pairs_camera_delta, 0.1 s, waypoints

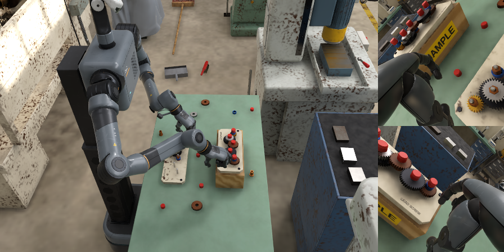R 130 170 1525, 5 71 70, 100 -6 -1, 43, tips 17 6 120, 27 87 121, 6 44 75, -13 40 67. L -10 46 1767, 5 72 70, -88 -29 37, 30, tips 17 -15 108, 27 -78 109, 6 -44 74, -13 -40 66. Base. Camera 1358, -5 -71 -70

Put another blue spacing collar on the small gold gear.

R: position x=+1 y=+0 z=+0 rotation rx=+0.2 ry=-0.4 rz=+0.4 grip=-1 thumb thumb_x=+0 thumb_y=+0 thumb_z=+0 index index_x=+0 index_y=+0 index_z=+0 middle middle_x=+0 middle_y=+0 middle_z=-1 ring ring_x=+0 ring_y=+0 ring_z=-1 | L: position x=+60 y=-42 z=+37 rotation rx=+0.4 ry=+1.7 rz=+1.7 grip=+1 thumb thumb_x=+0 thumb_y=+1 thumb_z=+0 index index_x=+0 index_y=+0 index_z=+0 middle middle_x=+0 middle_y=+0 middle_z=-1 ring ring_x=+0 ring_y=+0 ring_z=+0 | base forward=+0 left=+0 turn_left=+0.0
